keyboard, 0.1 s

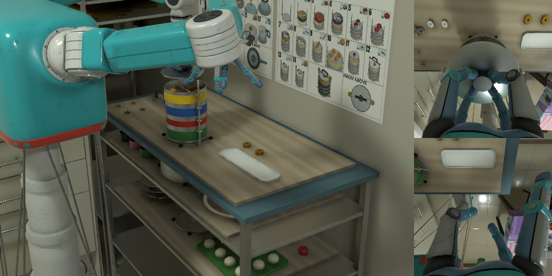R 27 460 1404, 0 100 0, -23 0 -97, 31, tips 0 -22 123, 96 0 109, 0 22 123, -90 0 114. L -86 504 1738, 0 100 1, 97 1 -23, 28, tips 0 20 122, 21 0 122, 0 -22 122, -21 0 121. Base. Camera 750, -1 39 92, 100 2 0

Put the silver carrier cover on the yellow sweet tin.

L> d1 f12 w1 x15
